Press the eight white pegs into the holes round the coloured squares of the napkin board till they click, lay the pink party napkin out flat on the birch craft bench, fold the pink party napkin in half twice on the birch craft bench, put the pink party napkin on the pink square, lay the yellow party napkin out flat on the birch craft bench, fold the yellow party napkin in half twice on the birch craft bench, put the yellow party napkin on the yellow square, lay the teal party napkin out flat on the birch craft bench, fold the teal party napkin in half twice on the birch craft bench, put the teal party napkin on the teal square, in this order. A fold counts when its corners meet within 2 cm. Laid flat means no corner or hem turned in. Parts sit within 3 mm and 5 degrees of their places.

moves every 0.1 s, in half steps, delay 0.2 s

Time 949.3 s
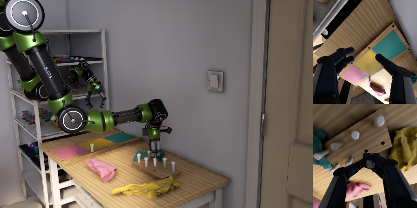C512 R494629576500600500528500404000t500501640i512504643m488503643e420569523 L407599710500600500599500486050t500534645i512467646m488467646e348562639

R498458502t500515490i500487493m500488494 Lt500515500i500485500m500486500
R491438513502500500500t500513493i500489495m500490496 Lt500522500i500478500m500478500
R482432527t500511494i500490496m500491497 Lt500525500i500475500m500475500
R470448549504500501500t500510495i500491497m500492497
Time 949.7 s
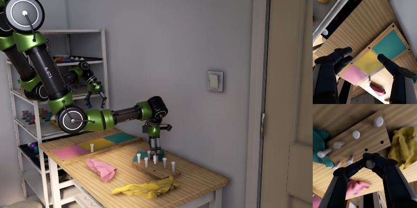C512 R494625576500600500528500404000t500501640i512504643m488503643e420569523 L407599710500600500599500486066t500543646i512459647m488459647e348562639

R461468566506502501500
R452486578506502501500t500510495i500491496
R451494582506502501500m500493497
R451498584506502501500 Lm500499500
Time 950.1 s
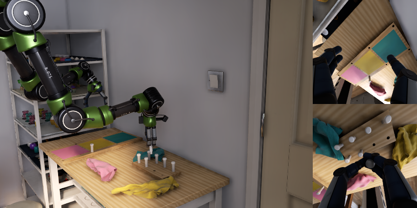C512 R489617585500600502528502404000t500500641i512505644m488504644e419569525 L407599710500600500599500486108t500563646i512438647m488438647e348562639

R453500584508502500500t500509495i500492496
R451500584508502500500
R451498584508502502500
R451496584508502502500
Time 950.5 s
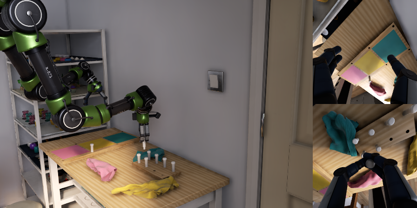C512 R481617599500600505527505404000t500500641i512505644m488504644e416569528 L407599710500600500599500486109t500564646i512438647m488437647e348562639

R453496582508502502500
R453498582508502500500
R453500582t500509496
R453500582506502501500
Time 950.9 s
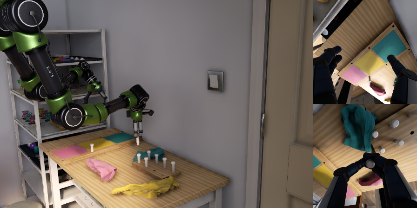C512 R473617614499600509525509404000t500500641i512505644m488504644e415569532 L407599710500600500599500486109t500564646i512438647m488437647e348562639

R451498582508502502500
R449498582508502502500t500509495
R447496581508502500500
R449496582508502500500
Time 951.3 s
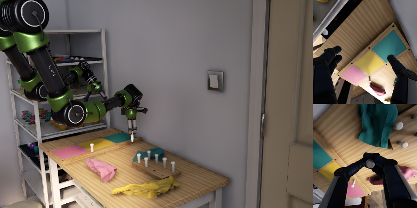C512 R465617628499599512524512404000t500500642i512505644m488504644e415567537 L407599710500600500599500486109t500564646i512438647m488437647e348562639

R451498582
R453498582508502502500
R453498582508504502500
R453496580
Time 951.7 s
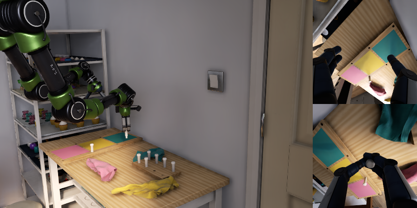C512 R456617642499599516523516404000t500500642i512505644m488504644e414566543 L407599710500600500599500486109t500564646i512438647m488437647e348562639

R453494580506502499500
R451496582508502500500
R452506578508502500500
R461532564506502501500
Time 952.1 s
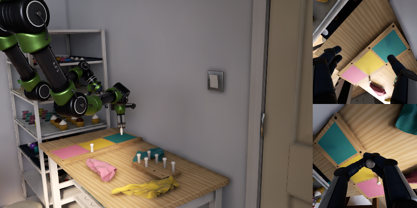C512 R449616657499598519522519404000t500500642i512505644m488504644e414562551 L407599710500600500599500486109t500564646i512438647m488437647e348562639

R473552546
R483562523
R490554508
R496534499
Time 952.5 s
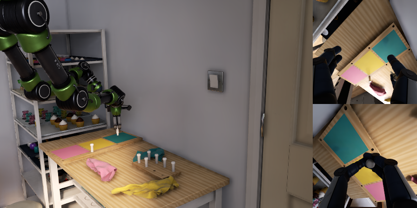C512 R442622668498598522520521404000t500500642i512505644m488504644e413558559 L407599710500600500599500486109t500564646i512438647m488437647e348562639

hold
hold
hold
hold
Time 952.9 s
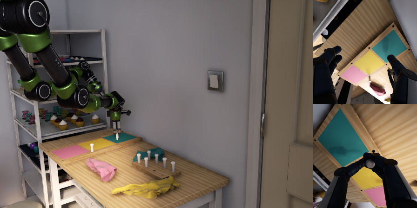C512 R442628668498598522520522405000t500500642i512505644m488504644e414556561 L407599710500600500599500486109t500564646i512438647m488437647e348562639

R499504496502500500500
R499512496504500501500
R499520496505500503500
R498522498505500503500
R498520498505500503500
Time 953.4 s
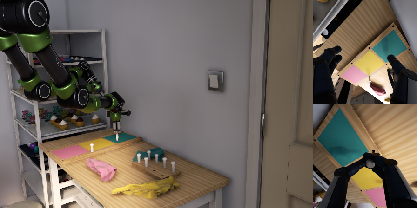C512 R442629668498597523520523405000t500500642i512505644m488504644e414557561 L407599710500600500599500486109t500564646i512438647m488437647e348562639

R498516498
R499510496
hold
hold
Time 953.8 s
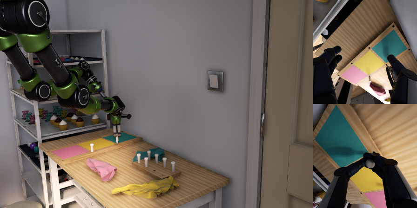C512 R441633668496597525520526405000t500500642i512505644m488504644e414556562 L407599710500600500599500486109t500564646i512438647m488437647e348562639

hold
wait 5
R499500496
R499504496
R499506496
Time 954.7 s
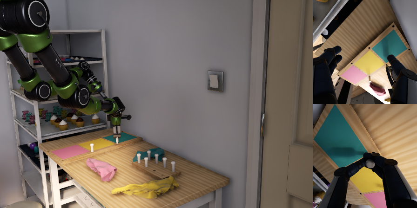C512 R441634668496597526520526406000t500500642i512505644m488504644e414556562 L407599710500600500599500486109t500564646i512438647m488437647e348562639

R500506498
R500504498
R500506498
R499506496
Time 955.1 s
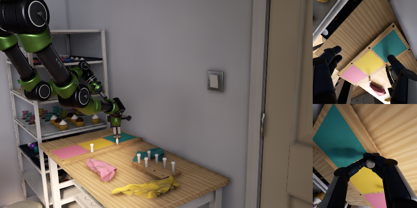C512 R441635668496597526520526406000t500500642i512505644m488504644e415556562 L407599710500600500599500486109t500564646i512438647m488437647e348562639

R499506496
R499506496
R499508496
R499508496
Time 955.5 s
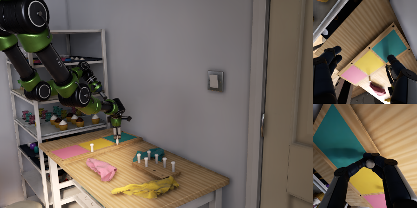C512 R442636668497597526520526406000t500500642i512505644m488504644e415555563 L407599710500600500599500486109t500564646i512438647m488437647e348562639

R499508496
R499510496
R499512496
R499512496i500492497
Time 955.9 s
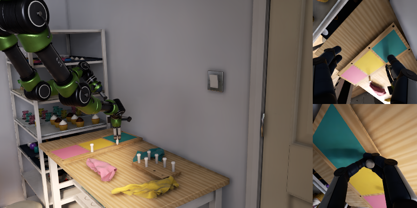C512 R442636668496597526520526406000t500500642i512505644m488504644e415555563 L407599710500600500599500486109t500564646i512438647m488437647e348562639

R499512496
hold
R497510493
hold
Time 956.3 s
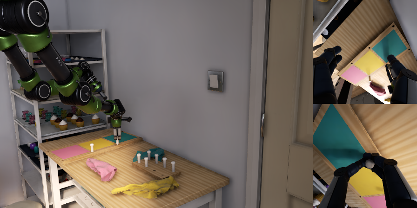C512 R442637669497597526520526406000t500500642i512504644m488503643e416554564 L407599710500600500599500486109t500564646i512438647m488437647e348562639

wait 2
R497512493
R497514493
R497516493
R498516491
R498518491
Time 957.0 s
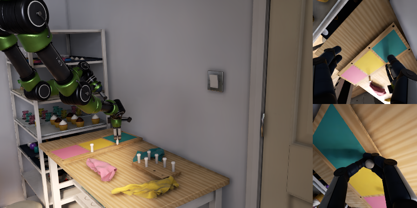C512 R442637669497597526520526405000t500500642i512504644m488503643e416553565 L407599710500600500599500486109t500564646i512438647m488437647e348562639

R498518491
hold
hold
hold
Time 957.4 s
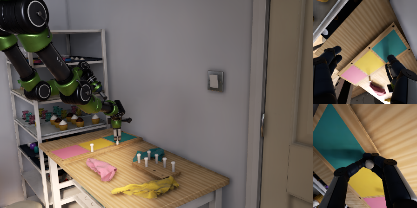C512 R442638669497597526520526405000t500500642i512504644m488502643e416553565 L407599710500600500599500486109t500564646i512438647m488437647e348562639

R497510493
R497508493
R497506493
R497504493
R497502493
R497500493
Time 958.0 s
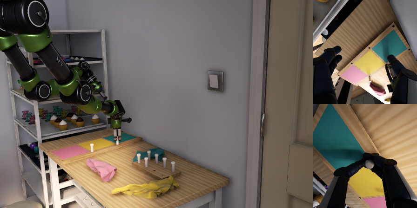C512 R442638669497597526520526405000t500500642i512504644m488503643e416553565 L407599710500600500599500486109t500564646i512438647m488437647e348562639

hold
R497500493
hold
hold
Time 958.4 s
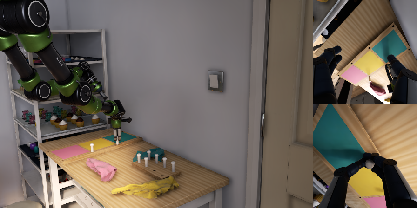C512 R442638669496597526520526405000t500500642i512504644m488503644e416554564 L407599710500600500599500486109t500564646i512438647m488437647e348562639

hold
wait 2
R499498496
R499496494
R499494494
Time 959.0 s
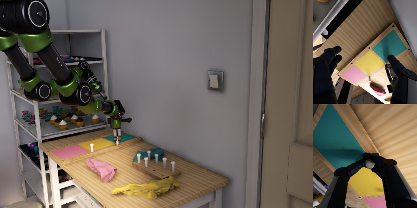C512 R442638668497597526520526405000t500500642i512504644m488503644e416554564 L407599710500600500599500486109t500564646i512438647m488437647e348562639

R499492496
R499492496
Ri500492496
hold
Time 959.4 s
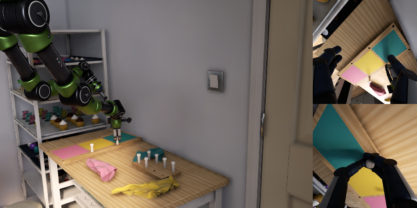C512 R442638668496597526520526405000t500500642i512504645m488503644e415555563 L407599710500600500599500486109t500564646i512438647m488437647e348562639

hold
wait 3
R498498498
R498502498
R498508498
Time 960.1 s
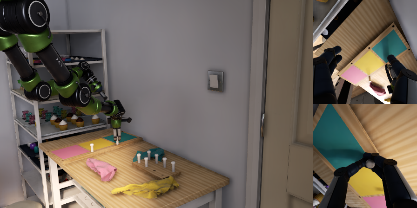C512 R442638668496597526520526406000t500500642i512505645m488504644e415555563 L407599710500600500599500486109t500564646i512438647m488437647e348562639

R499510496
R499510496
hold
hold
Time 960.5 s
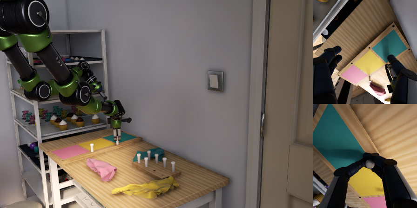C512 R442638668496596526520526406000t500500642i512504644m488503644e416554564 L407599710500600500599500486109t500564646i512438647m488437647e348562639

hold
R500498498
hold
hold
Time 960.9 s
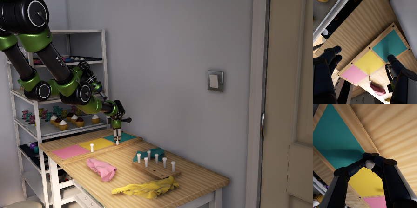C512 R442638668497597526520526406000t500500642i512504644m488503644e416553565 L407599710500600500599500486109t500564646i512438647m488437647e348562639

hold
R498498498
hold
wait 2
Rt500509495
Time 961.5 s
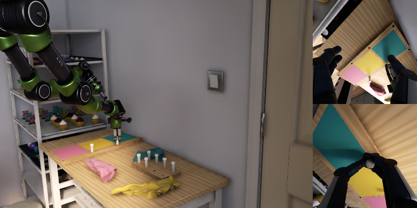C512 R442638669496597526520526405000t500500642i512505645m488503644e416554565 L407599710500600500599500486109t500564646i512438647m488437647e348562639

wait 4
Rt500507496i500493497m500494498
Rt500498500i500500499m500502500
Rt500486503i500509501m500511502
Rt500481504i500513502m500514503
Ri500514502m500515503
R499500494i500512502m500514503
Ri500511501m500513502
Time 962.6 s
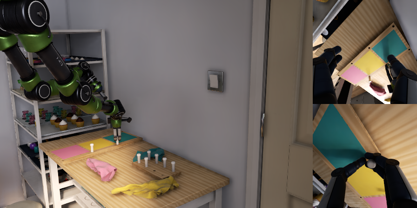C512 R442637669496597526520526406001t500490644i512510645m488508644e416553565 L407599710500600500599500486109t500564646i512438647m488437647e348562639

Ri500510502m500513503
Ri500509502
Ri500509502m500511503
Ri500508502m500511503
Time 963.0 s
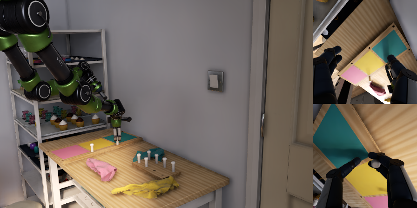C512 R441637670496596526520526406018t500481646i512517645m488515645e416553565 L407599710500600500599500486109t500564646i512438647m488437647e348562639

Rm500511503
Ri500507502m500511503
Ri500507502m500511503
hold
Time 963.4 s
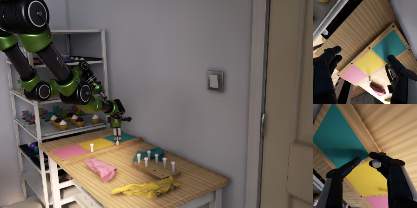C512 R441637670496596526520526406020t500481646i512519646m488517646e416553565 L407599710500600500599500486109t500564646i512438647m488437647e348562639

Ri500506502m500511503
L501498496
L512508490
Ri500505502 L526520483
L540534473
Ri500504501 L551546467
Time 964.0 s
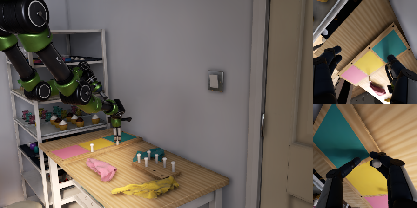C512 R441637670496596526520526406021t500481646i512520647m488518647e416553565 L407600710500600500599500486109t500564646i512438647m488437647e348562638

L556552464
L558554463
Ri500503501 L561554461
L563552461
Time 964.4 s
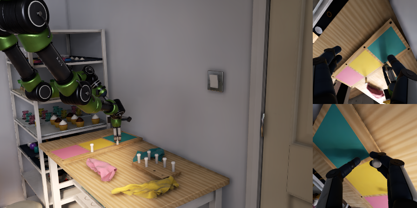C512 R441637670496596526520526406021t500481646i512519647m488518647e416553565 L415607706500600500599500486109t500564646i512438647m488437647e351563636

L562552463
L562552467
Ri500502500 L557560469
L551568471
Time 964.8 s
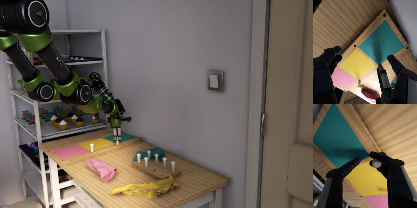C512 R441637670496596526520526406020t500481646i512519647m488518647e416553565 L425616700500600500599500486109t500564646i512438647m488437647e354562635

L534578474
L520580482
L509572487
Ri500501501 L502556492
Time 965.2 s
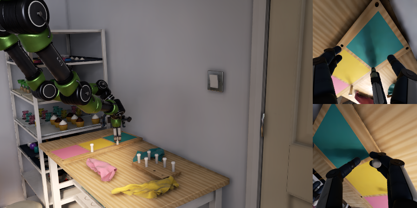C512 R441637670496596526520526406020t500481646i512519647m488518647e416553565 L434628696500600500599500486109t500564646i512438647m488437647e359561635

L499536496
Ri500501500
hold
L500498498
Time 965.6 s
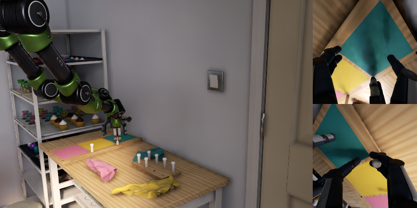C512 R441637670496596526520526406020t500481646i512519647m488518647e416553565 L435638694500600500599500486109t500564646i512438647m488437647e361559636

Ri500501500m500511502
hold
hold
Ri500500501
L501496496
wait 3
Ri500500499 L500500498
L500506498
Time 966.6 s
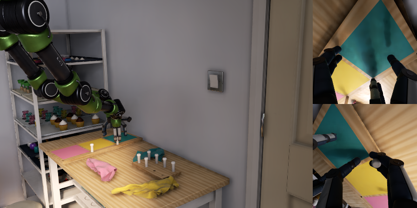C512 R441637670496596526520526406020t500481646i512519647m488518646e416553565 L435639694500600500599500486109t500564646i512438647m488437647e361559636

L500512498
L501514496
L499516496
Rm500512502 L499516496
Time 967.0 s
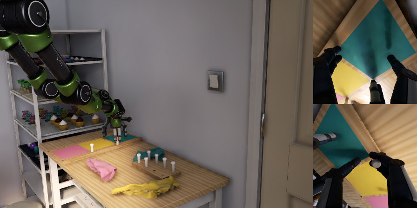C512 R441637670496596526520526406020t500481646i512518646m488518646e416553565 L435640695500600500599500486109t500564646i512438647m488437647e361559636

L498516498
Rm500512503 L498518498
Ri500500501 L496524497
L496526497
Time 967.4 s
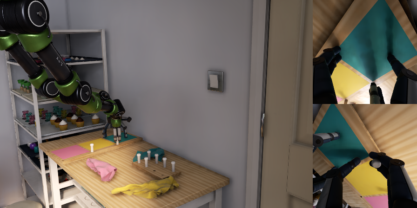C512 R441637669496596526520526406020t500481646i512518646m488518646e416553565 L436642695500600500599500486110t500564646i512437646m488436646e362558637

L496530497m500502501
Li500502501m500503501
Rm500512502 L495530497t500501500
Li500503502m500505502
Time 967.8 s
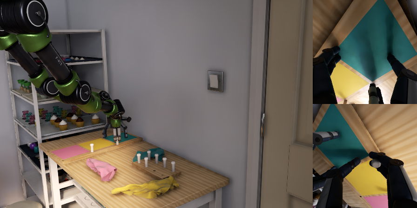C512 R441637669497596527520527406019t500481646i512518647m488518647e416553565 L436642695500600500599500486111t500563645i512435646m488434646e363557638

Li500504502
Ri500501500 Lt500502500m500506502
Li500505502m500507502
hold
Li500506502m500508502
Ri500501500 Lt500502500
Li500506502m500509502
hold
Li500507502
Lm500510502
hold
Li500507503m500510503
Li500507503m500510503
R502512490i500502500 Lm500511503
R503518486m500512501 Li500508502
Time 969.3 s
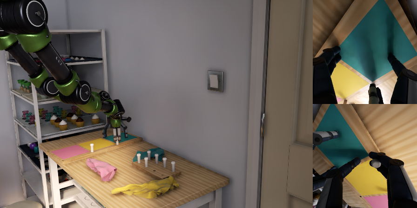C512 R441637669497596527520527406020t500481646i512518647m488518647e416553565 L436642695499600501599501486112t500565645i512436646m488435646e363557638

R502520482 Li500508502
R503520482 Lt500500501m500511502
R503518484498500502500m500515503 Lm500511502
Ri500507502 Li500508502m500511502
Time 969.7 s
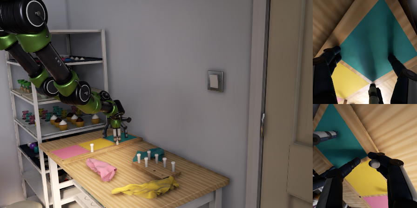C512 R441637668497596527520527406017t500481646i512515645m488516645e416553565 L436642695499600501599501486112t500565645i512436647m488436647e364557638

Ri500508503m500517504 Li500505502m500508502
Ri500509503 Lt500494501i500505501m500506501
Ri500510504m500518504 Lt500489502i500508502m500509502
Ri500511504 Lt500484502i500512502m500513502
R502516488i500512504m500518504 Lt500486502i500512502m500512502
R503518484i500513504m500518504 Lt500489502i500511502m500511502
R503518482i500514504 Lt500492502i500509502m500509502
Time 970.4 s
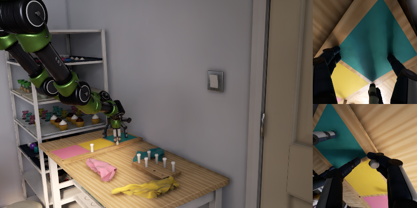C512 R441638668496596527520527406017t500481646i512514645m488516646e416554564 L436642695500600501599500486111t500563646i512435646m488435646e363557638

R504520480i500515504m500519504 Lt500495501i500507501m500507501
R504520480i500516504 Lt500496501i500505501m500506501
Ri500517504 Lt500498500m500505501
Ri500518504m500520504 Lt500498501i500504502m500504502
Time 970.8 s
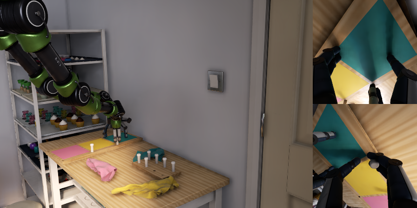C512 R441638667496596527520527406016t500481646i512513645m488516646e416554564 L436642695500600500599500486110t500563646i512436646m488435646e364557639

Ri500519504 Lt500499501i500503502
Ri500520505m500521504 Lm500503502
Ri500521505 Li500503501m500503501
Ri500522505m500521504 Lt500500501
R502520480i500522504m500522504 Li500502501
R502522478 Lm500502501
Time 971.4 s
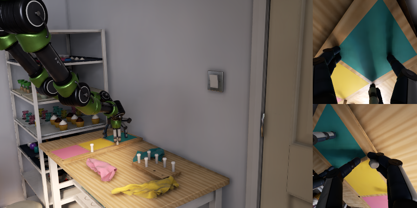C512 R442638667496596527520527406017t500481646i512514646m488516646e416555563 L436642695500600500599500486110t500563646i512436646m488435646e364557638

R503522474i500523504
R503522474m500522504
R503522476i500524503 Lt500501500
Rm500523504
